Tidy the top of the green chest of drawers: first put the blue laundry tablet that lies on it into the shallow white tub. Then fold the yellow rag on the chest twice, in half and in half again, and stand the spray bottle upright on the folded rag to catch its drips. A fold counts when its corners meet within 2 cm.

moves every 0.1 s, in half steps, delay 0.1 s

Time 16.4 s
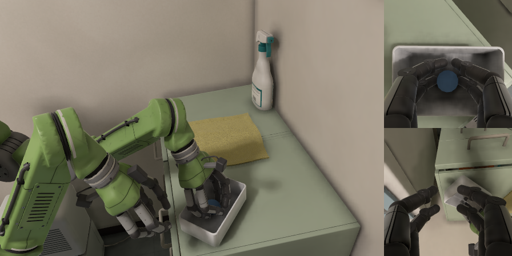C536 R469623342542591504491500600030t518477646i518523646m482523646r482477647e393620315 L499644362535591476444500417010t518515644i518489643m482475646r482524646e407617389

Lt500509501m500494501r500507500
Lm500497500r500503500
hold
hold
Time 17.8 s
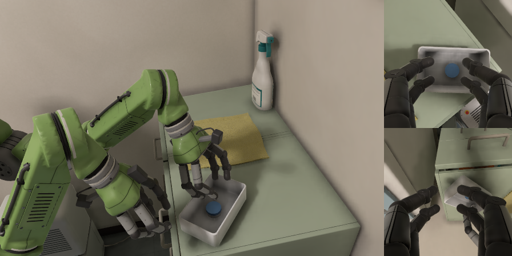C536 R469623341542591504491500600030t518477646i518523646m482523646r482477647e393620315 L498628368537590478448500415043t518529647i518470646m482470646r482529646e408609391

R505502528 L480502605501478501500t500496500i500504500m500504500r500495500e481514541
R511506554e511500511 L478508609501476501500i500504500m500504500e480516539
R515510575 L477508607501476501500i500501500m500500501r500499500e480516539
R521512595 L475506609500476500500t500494498i500507498m500507498r500493498e481510538
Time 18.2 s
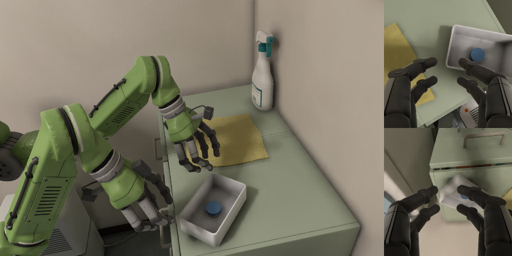C536 R471624347542591504491500600030t518477646i518523646m482523646r482477647e395619318 L495628389539590484462500408032t518524647i518475646m482474646r482524646e404612399

R525514605e524502535 L478508609500476500500t500499500i500501500m500502500r500499500e484512538
R525516610 L478508609501476501500i500500501
R523514612 L478506606501476501500t500503501m500499501
R523514612 L475508606501476501500
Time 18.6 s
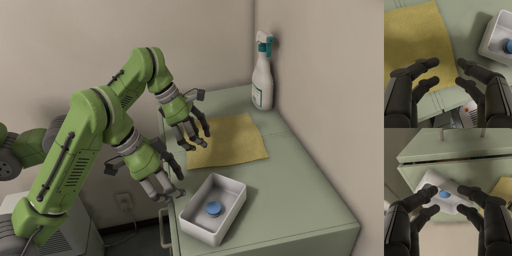C536 R476627367542591503491501600030t518477646i518523646m482523646r482477647e401616328 L491630412541590490478500402028t518521646i518478646m482477646r482521646e400614407

R525514610501498499500 L478506606500476500500
R525514610 L478506606500476500500
R525514608 L480508605503478500500
R522512599 L480506596503480500500
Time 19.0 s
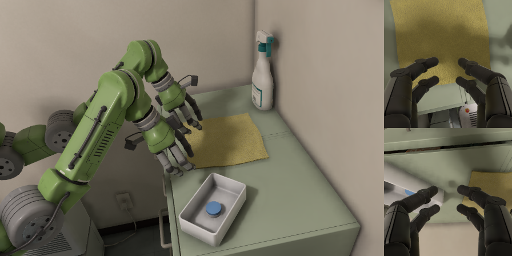C536 R482630390541591502491502600030t518477646i518523646m482523646r482477647e408613343 L487632434542591497495499400030t518523647i518477647m482477646r482522646e397615415

R519510588 L481504581501482499500
R514506562 L486502556500486500500
R508504537 L490500535501490501500
R503502517 L494498514
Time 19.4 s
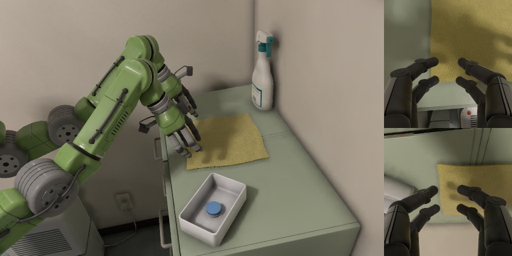C536 R486633409541591502491502600030t518477646i518523646m482523646r482477647e413606354 L483633452542591502507499400030t518523647i518477647m482477646r482522646e396614421

hold
hold
hold
hold
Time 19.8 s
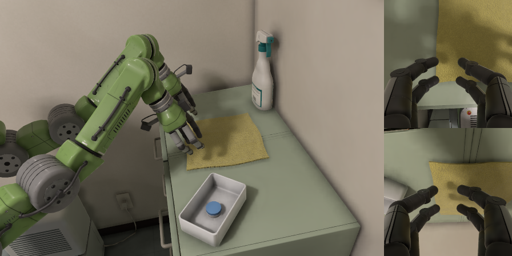C536 R487633411542591503491501600030t518477646i518523646m482523646r482477647e413606355 L483634454542591504509500400030t518523647i518477647m482477646r482522646e396614422

hold
R499498496 L501496496
hold
Le506512503
hold
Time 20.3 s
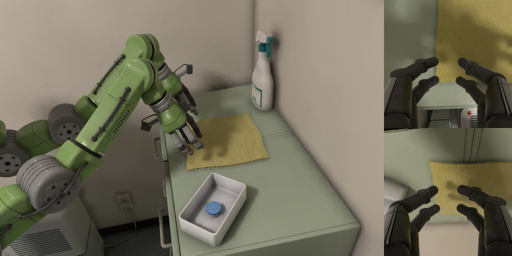C536 R487633411542591504491500600030t518477646i518523646m482523646r482477647e413606355 L483633454542591504509500400030t518523647i518477647m482477646r482522646e397614422

hold
R500502497 L497502497
R499506496 L497508497
R499516496 L497516497
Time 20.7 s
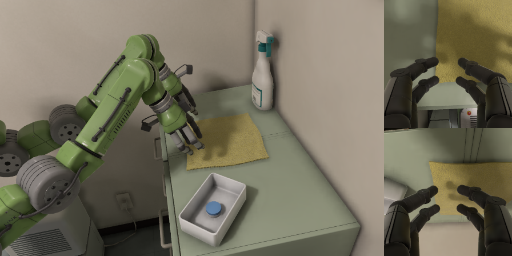C536 R487634411542591504491500600030t518477646i518523646m482523646r482477647e413606355 L483634454542591504509500400030t518523647i518477647m482477646r482522646e397615422

R499524496 L497524497
R499530496 L497532497
R499534496 L499536496
R499534496 L499534496
